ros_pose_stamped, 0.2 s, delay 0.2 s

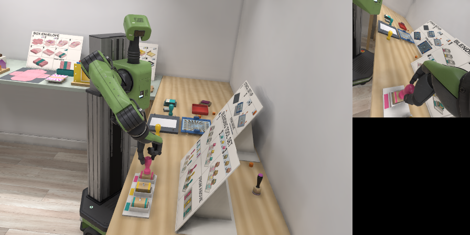R 492 -401 99, 0 0 -100, 15 99 0, 18, tips 16 24 125, 15 70 125, 7 43 72, -10 41 64. Base. Camera 1076 -1162 675, -49 78 -39, 82 56 10
pose: {position: {x: 0.4922, y: -0.4005, z: 0.0986}, orientation: {x: 0.073, y: 0.997, z: 0.002, w: 0.001}}
gripper: {position: 0.0181}
thumb: {thumb_x: 0.0159, thumb_y: 0.0238, thumb_z: 0.1246}
index: {index_x: 0.0154, index_y: 0.0703, index_z: 0.1253}
middle: {middle_x: 0.0068, middle_y: 0.0434, middle_z: 0.0719}
ring: {ring_x: -0.0100, ring_y: 0.0406, ring_z: 0.0636}
base: {forward: 0.0000, left: 0.0000, turn_left: 0.000}

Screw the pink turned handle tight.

pose: {position: {x: 0.4927, y: -0.4004, z: 0.0986}, orientation: {x: 0.073, y: 0.997, z: 0.004, w: 0.001}}
gripper: {position: 0.0041}
thumb: {thumb_x: -0.0012, thumb_y: 0.0341, thumb_z: 0.1237}
index: {index_x: 0.0312, index_y: 0.0594, index_z: 0.1245}
middle: {middle_x: 0.0067, middle_y: 0.0434, middle_z: 0.0720}
ring: {ring_x: -0.0099, ring_y: 0.0406, ring_z: 0.0637}
